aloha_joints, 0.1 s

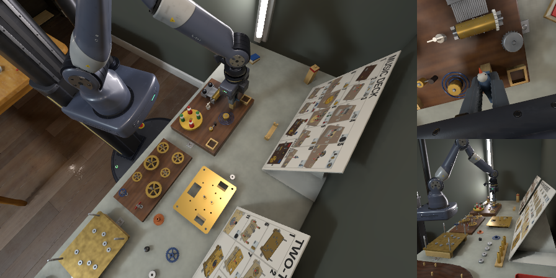R joints -20 43 87 1 51 -148, 492 159 86, -2 1 -100, 23 97 1, 16. Torso joints 505. Base. Camera 625 -280 720, -22 37 -90, 92 37 -8
[-0.343, 0.744, 1.523, 0.024, 0.891, -2.580, 0.14, 0.505, 0.000, 0.000, 0.000]

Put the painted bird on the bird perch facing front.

[-0.344, 0.752, 1.525, 0.023, 0.880, -2.579, 0.08, 0.505, 0.000, 0.000, 0.000]
